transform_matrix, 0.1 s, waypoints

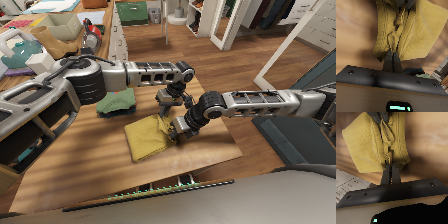R 289 -58 840, 2 46 -89, 29 -85 -44, 4. L 397 -25 838, -19 40 -90, -24 87 44, 4. Base. Head -8 55. Camera 112 -10 1266, 57 -8 -82, -14 -99 0
right matrix: 0.956 0.291 0.023 0.289 0.248 -0.850 0.464 -0.058 0.155 -0.438 -0.885 0.840; gripper: 0.004
left matrix: -0.954 -0.238 -0.185 0.397 -0.294 0.867 0.402 -0.025 0.065 0.438 -0.897 0.838; gripper: 0.004
base: 0.000 0.000 0.000
head: -0.137 0.959

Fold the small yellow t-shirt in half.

right matrix: 0.957 0.288 0.018 0.291 0.245 -0.842 0.481 -0.066 0.154 -0.456 -0.877 0.840; gripper: 0.006
left matrix: -0.953 -0.235 -0.191 0.399 -0.295 0.859 0.419 -0.033 0.066 0.456 -0.888 0.836; gripper: 0.000
base: 0.000 0.000 -0.001
head: -0.132 0.944
